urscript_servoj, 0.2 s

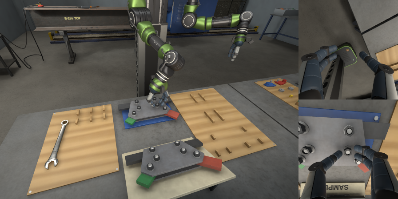R joints -13 21 58 -38 -84 -79, 571 -168 58, -1 4 -100, -14 99 4, 28, tips 0 -23 145, 12 22 147, -12 22 147. L joints 52 -6 108 40 -98 101, 349 453 164, -1 0 -100, 83 -56 0, 55, tips 0 37 146, 12 -35 146, -12 -36 146. Torso joints 843. Base. Camera 1085 -387 537, -73 25 -63, 29 96 4
servoj([-0.2293, 0.3606, 1.0063, -0.6551, -1.4683, -1.3777]) # right
rq_move(198) # right
set_thumb([0.000, -0.023, 0.145]) # right
set_index([0.012, 0.022, 0.147]) # right
set_middle([-0.012, 0.022, 0.147]) # right
servoj([0.9124, -0.0997, 1.8864, 0.7010, -1.7018, 1.7561]) # left
rq_move(144) # left
set_thumb([0.000, 0.037, 0.146]) # left
set_index([0.012, -0.035, 0.146]) # left
set_middle([-0.012, -0.036, 0.146]) # left
set_torso([0.843])
set_base([0.000, 0.000, 0.0000])

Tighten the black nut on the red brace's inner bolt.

servoj([-0.2162, 0.2389, 1.1808, -0.6333, -1.1377, -1.8958]) # right
rq_move(197) # right
set_thumb([0.000, -0.024, 0.145]) # right
set_index([0.012, 0.022, 0.146]) # right
rq_move(143) # left
set_base([0.000, 0.000, -0.0003])
